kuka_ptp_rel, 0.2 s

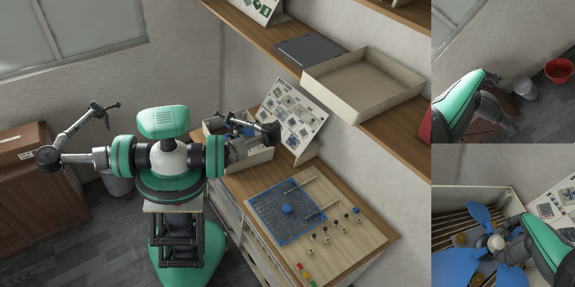R joints 94 65 -111 109 43 -67 93, 514 -319 889, 0 0 -100, 84 -54 0, 38, tips 15 20 124, 24 73 125, 7 73 125, -10 40 66, -21 39 59. L joints 65 113 -49 136 77 -69 58, 365 405 1095, 0 0 -100, -91 -42 0, 96, tips 15 12 123, 21 -106 124, 4 -106 125, -13 -107 122, -28 -104 102. Torso joints 291. Base. Camera -842 -217 2271, 67 1 -74, 1 -100 -1

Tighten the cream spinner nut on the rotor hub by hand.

R: PTP_REL {A1 -0.69, A2 1.61, A3 -0.19, A4 0.04, A5 -0.67, A6 5.29, A7 -6.19}
R: GRIP(32.2)
R: SET_thumb({thumb_x 1.1, thumb_y 3.3, thumb_z 0.0})
R: SET_index({index_x 0.0, index_y -1.4, index_z 0.1})
R: SET_middle({middle_x 0.0, middle_y -1.6, middle_z 0.0})
R: SET_ring({ring_x 0.2, ring_y 1.0, ring_z 0.6})
L: PTP_REL {A1 -0.07, A2 -0.10, A3 -0.06, A4 -0.18, A5 -0.04, A6 0.06, A7 -0.09}
